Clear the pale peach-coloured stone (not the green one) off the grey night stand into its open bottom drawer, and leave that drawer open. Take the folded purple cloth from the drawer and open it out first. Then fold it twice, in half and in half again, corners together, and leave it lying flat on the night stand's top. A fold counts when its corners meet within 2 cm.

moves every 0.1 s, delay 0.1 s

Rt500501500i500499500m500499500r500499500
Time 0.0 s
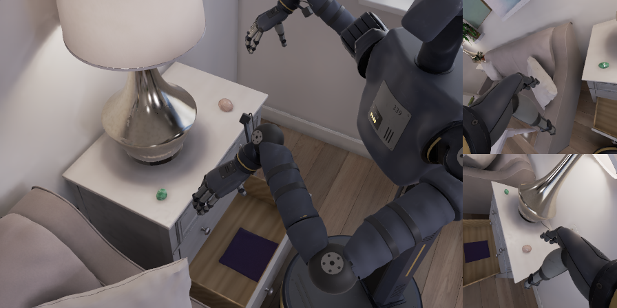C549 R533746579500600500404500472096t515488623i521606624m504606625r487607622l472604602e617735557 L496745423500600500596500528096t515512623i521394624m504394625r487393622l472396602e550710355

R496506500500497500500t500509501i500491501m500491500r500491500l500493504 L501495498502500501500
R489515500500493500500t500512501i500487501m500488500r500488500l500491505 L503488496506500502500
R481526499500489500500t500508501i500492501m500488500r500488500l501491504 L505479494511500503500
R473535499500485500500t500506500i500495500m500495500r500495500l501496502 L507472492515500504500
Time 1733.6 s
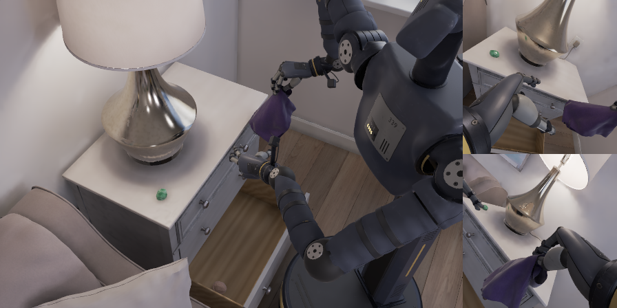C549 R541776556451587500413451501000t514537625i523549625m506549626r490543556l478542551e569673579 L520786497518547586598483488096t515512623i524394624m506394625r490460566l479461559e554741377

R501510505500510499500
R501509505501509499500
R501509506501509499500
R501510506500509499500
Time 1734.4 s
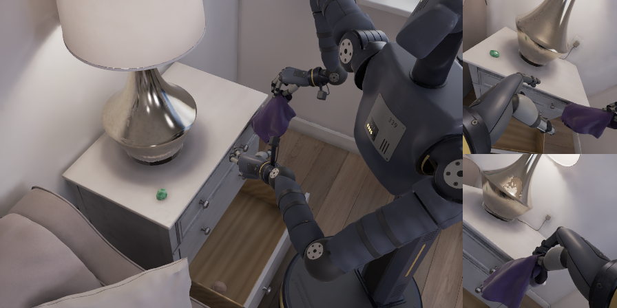C549 R542784562454588514416452526000t514537625i523549625m506549626r490543556l478542551e567685580 L520786497518547586598483488096t515512623i524394624m506394625r490460566l479461559e554741377

R495515506500507500500
R492519506500505500500
R491520507
R490519506
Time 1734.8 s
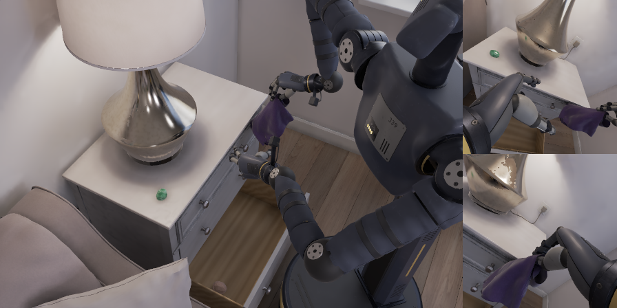C549 R540792565456588518419453535000t514537625i523549625m506549626r490543556l478542551e566692580 L520786497518547586598483488096t515512623i524394624m506394625r490460566l479461559e554741377

R490518505
R489518505
R488515505
R486513505
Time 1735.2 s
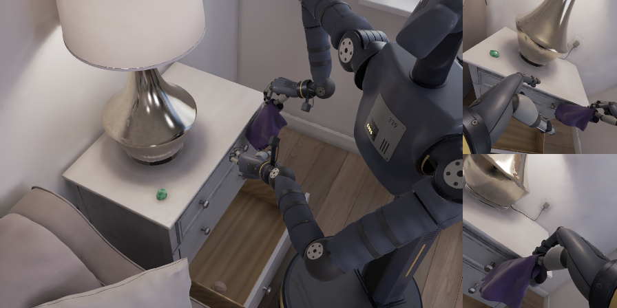C549 R536800568456588519419453535000t514537625i523549625m506549626r490543556l478542551e564698580 L520786497518547586598483488096t515512623i524394624m506394625r490460566l479461559e554741377

R485510507501499499500
R485508506
R485506506500499500500
R484505506500498500500
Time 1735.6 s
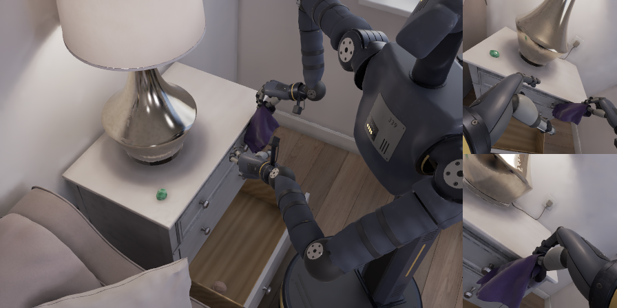C549 R529805571457588519418453534000t514537625i523549625m506549626r490543556l478542551e563701579 L520786497518547586598483488096t515512623i524394624m506394625r490460566l479461559e554741377

R484503507500498500500
R484503507500498500500
R484503506500498500500
R484503506
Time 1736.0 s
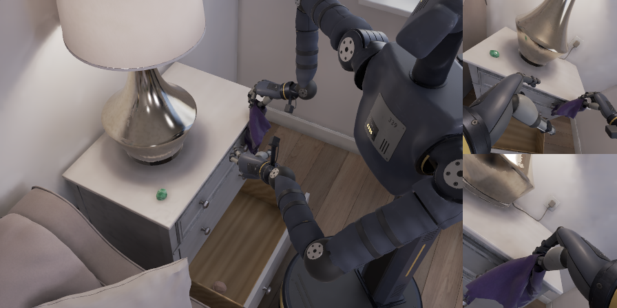C549 R522807574457588517418453532000t514537625i523549625m506549626r490543556l478542551e563701579 L520786497518547586598483488096t515512623i524394624m506394625r490460566l479461559e554741377

R484503506500498500500
R484503506
R484503507500499500500
R483502507500498501500
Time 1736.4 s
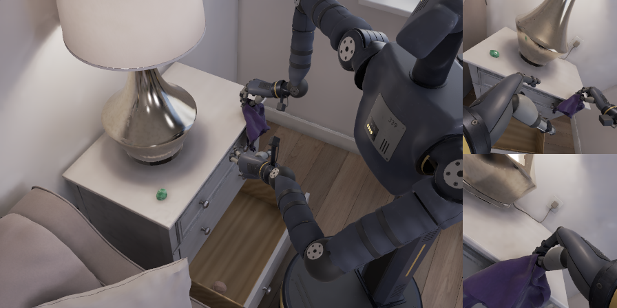C549 R515809576456588516417453530000t514537625i523549625m506549626r490543556l478542551e562701579 L520786497518547586598483488096t515512623i524394624m506394625r490460566l479461559e554741377

R482502507
R482502507500499500500
R482501507500499500500
R482500507500498500500
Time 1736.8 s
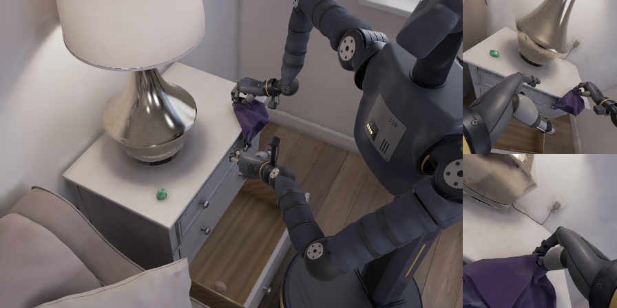C549 R507810580455588515416453528000t514537625i523549625m506549626r490543556l478542551e561703578 L520786497518547586598483488096t515512623i524394624m506394625r490460566l479461559e554741377

R482500507
R482500508500499500500
R482500508500498500500
R482501507
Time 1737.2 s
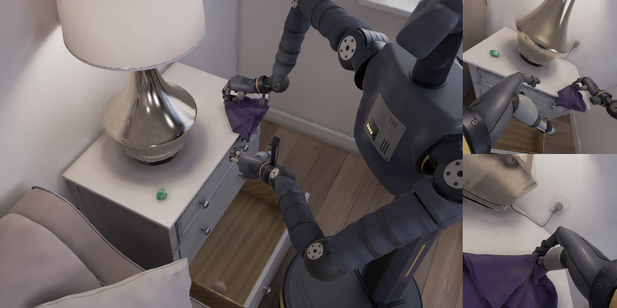C549 R499810583455588514416453526000t514537625i523549625m506549626r490543556l478542551e560704578 L520786497518547586598483488096t515512623i524394624m506394625r490460566l479461559e554741377

R482501507500499500500
R482500507
R482500508501499500500
R482500508500498500500
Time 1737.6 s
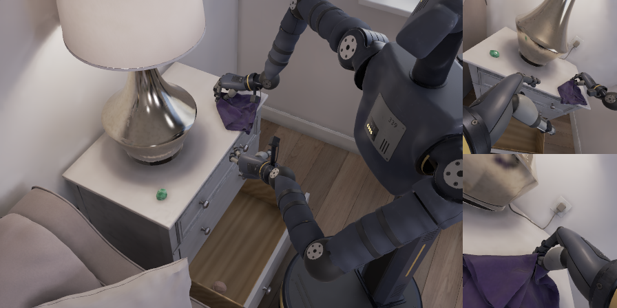C549 R490811586455588513415453524000t514537625i523549625m506549626r490543556l478542551e559706577 L520786497518547586598483488096t515512623i524394624m506394625r490460566l479461559e554741377

R481500507500498500500
R481500507
R482501507500499500500
R482501507500498500500
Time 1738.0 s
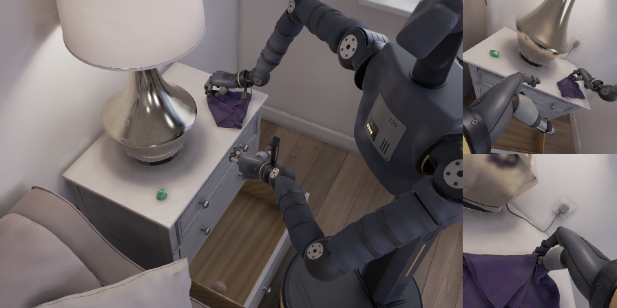C549 R482811590455588512414453522000t514537625i523549625m506549626r490543556l478542551e557709576 L520786497518547586598483488096t515512623i524394624m506394625r490460566l479461559e554741377

R482500508e491507495
R482500508500499500500
R481500507500499500500
R482501507500499500500
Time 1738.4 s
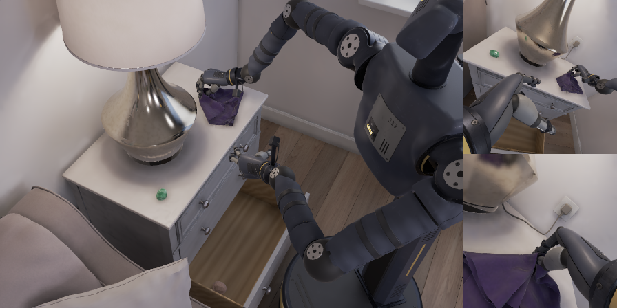C549 R474811593455588510414453520000t514537625i523549625m506549626r490543556l478542551e554712574 L520786497518547586598483488096t515512623i524394624m506394625r490460566l479461559e554741377

R484501506500499501500
R486500506501499501500
R492500504
R497500501500500500500
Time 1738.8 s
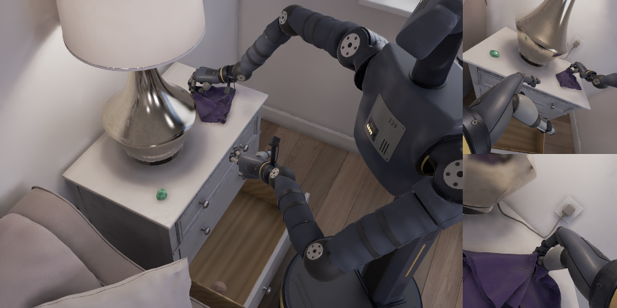C549 R467812596454588510414453518000t514537625i523549625m506549626r490543556l478542551e551716571 L520786497518547586598483488096t515512623i524394624m506394625r490460566l479461559e554741377

R500499500
hold
hold
R506492498
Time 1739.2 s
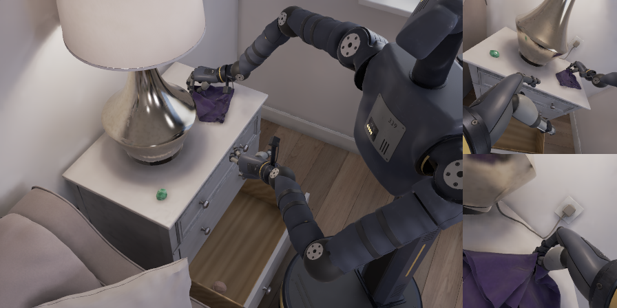C549 R466811596454588510414453518000t514537625i523549625m506549626r490543556l478542551e551717570 L520786497518547586598483488096t515512623i524394624m506394625r490460566l479461559e554741377

R513483497500501500500
R517478497500502500500
R518477496
R518478496500501500500
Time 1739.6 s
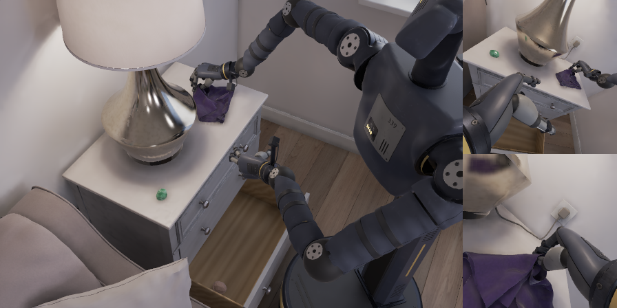C549 R470806595454588511414453520000t514537625i523549625m506549626r490543556l478542551e555709575 L520786497518547586598483488096t515512623i524394624m506394625r490460566l479461559e554741377

R518478496500502500500
R517478496499502500500
R517477497
R518477497500501500500
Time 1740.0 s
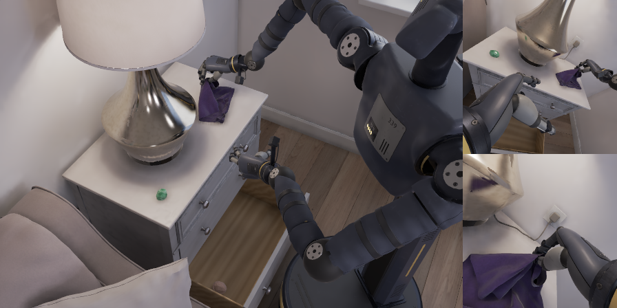C549 R478796594454588512415453522000t514537625i523549625m506549626r490543556l478542551e562697579 L520786497518547586598483488096t515512623i524394624m506394625r490460566l479461559e554741377

R518477496500502500500
R518478496500502500500
R520480497500502500500
R522482498499503500500
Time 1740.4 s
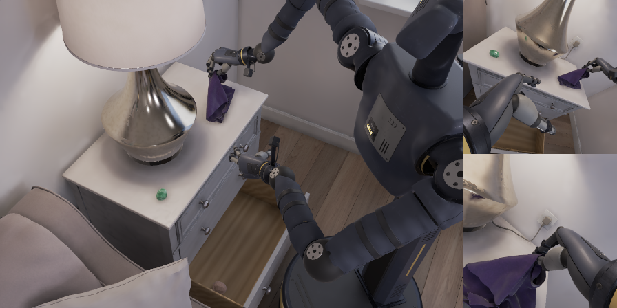C549 R486786592455588513415453524000t514537625i523549625m506549626r490543556l478542551e568686581 L520786497518547586598483488096t515512623i524394624m506394625r490460566l479461559e554741377

R523484498499503500500
R524486499500503500500
R525487500500504500500e514482499
R526489500500504500500e515484499
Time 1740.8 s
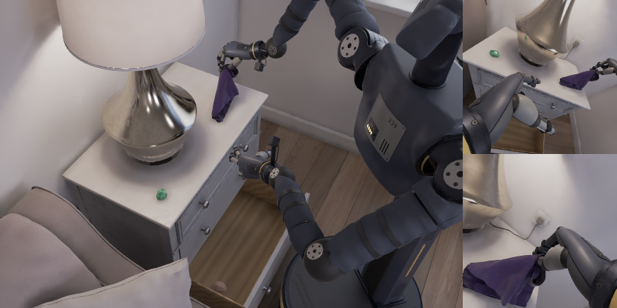C549 R497778592455588515417453528000t514537625i523549625m506549626r490543556l478542551e574677581 L520786497518547586598483488096t515512623i524394624m506394625r490460566l479461559e554741377

R527489499500504500500e513485498
R527490500500505500500e511483497
R527490500500505500500e511485497
R527490500500504500500
